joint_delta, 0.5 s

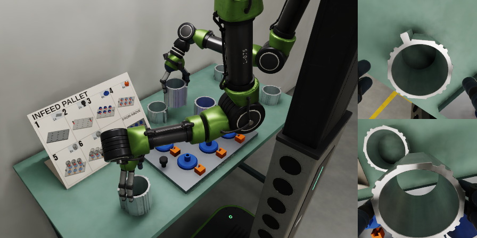R joints -14 4 96 36 -82 115, 490 -53 183, 1 -1 -100, -18 -98 1, 88, tips 0 -51 145, 12 54 147, -12 53 147. L joints 59 -18 108 37 -107 68, 253 388 129, 0 0 -100, 52 -85 0, 113, tips 0 66 145, 12 -65 147, -12 -64 147. Torso joints 838. Base. Camera -265 731 864, 53 -57 -62, -73 -68 0

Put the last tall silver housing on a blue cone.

R332353611371697777485t500526498i500478499m500478499 L498501499500501501501t500500500i500501500m500500500
